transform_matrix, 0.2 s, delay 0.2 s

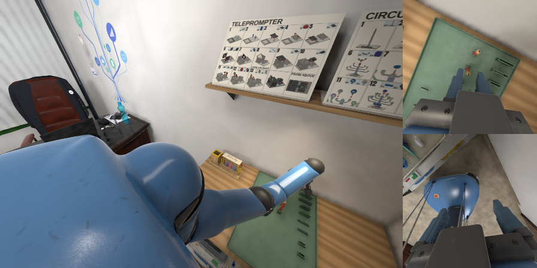R 227 -215 848, 0 0 -100, 0 -100 0, 94. L 762 229 942, 26 22 -94, 64 -77 0, 29. Base. Head 60 35. Camera 74 77 1610, 41 71 -57, 87 -50 0
right matrix: 1.000 0.000 -0.002 0.227 0.000 -1.000 -0.001 -0.215 -0.002 0.001 -1.000 0.848; gripper: 0.094
left matrix: 0.722 0.641 0.260 0.762 0.602 -0.767 0.221 0.229 0.341 -0.003 -0.940 0.942; gripper: 0.029
base: 0.000 0.000 0.000
head: 1.049 0.611

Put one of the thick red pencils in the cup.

left matrix: 0.721 0.643 0.258 0.763 0.604 -0.766 0.220 0.230 0.339 -0.003 -0.941 0.905
